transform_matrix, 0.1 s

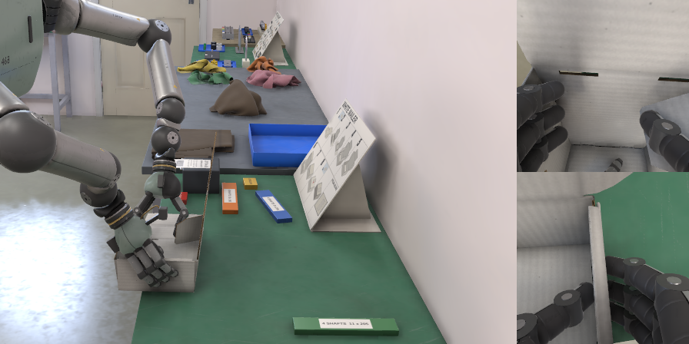R 493 -127 43, 60 -1 -80, 12 -99 10, 3, tips 0 -14 141, 23 8 146, 0 7 145, -23 6 145. L 422 95 38, 7 -54 -84, 99 13 0, 66, tips 0 42 145, 23 -41 147, 0 -42 147, -23 -39 147. Base. Camera 831 -1365 758, -11 93 -35, 99 13 4
right matrix: 0.789 0.116 0.603 0.493 0.152 -0.988 -0.009 -0.127 0.595 0.099 -0.798 0.043; gripper: 0.003; thumb: 0.000 -0.014 0.141; index: 0.023 0.008 0.146; middle: 0.000 0.007 0.145; ring: -0.023 0.006 0.145
left matrix: -0.107 0.992 0.069 0.422 0.830 0.128 -0.543 0.095 -0.547 -0.001 -0.837 0.038; gripper: 0.066; thumb: 0.000 0.042 0.145; index: 0.023 -0.041 0.147; middle: 0.000 -0.042 0.147; ring: -0.023 -0.039 0.147
base: 0.000 0.000 0.000

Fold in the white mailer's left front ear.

right matrix: 0.795 0.123 0.594 0.491 0.158 -0.987 -0.007 -0.126 0.586 0.099 -0.804 0.036; gripper: 0.000; thumb: 0.000 0.001 0.135; index: 0.023 -0.004 0.141; middle: 0.000 -0.002 0.142; ring: -0.023 -0.003 0.141
left matrix: -0.107 0.992 0.068 0.421 0.830 0.127 -0.543 0.094 -0.547 -0.001 -0.837 0.037; thumb: 0.000 0.043 0.144; index: 0.023 -0.041 0.146; middle: 0.000 -0.041 0.147; ring: -0.023 -0.041 0.147
